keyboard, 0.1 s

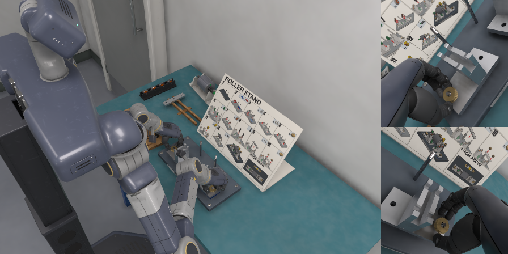R 83 1074 731, 0 100 -1, 84 1 54, 31, tips 14 24 124, 24 70 125, 6 71 125, -10 42 58, -21 41 52. L -75 1077 937, 1 100 1, -97 1 -24, 16, tips 12 -34 123, 24 -69 127, 6 -61 125, -10 -43 56, -22 -41 51. Base. Camera 1130, 0 71 70, 100 0 0

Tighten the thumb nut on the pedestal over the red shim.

R> a1 f1 q10 z2 ring 0 0 1 little 0 -1 2 L> x13 index 0 -2 0 middle 1 -1 0 little 0 0 1
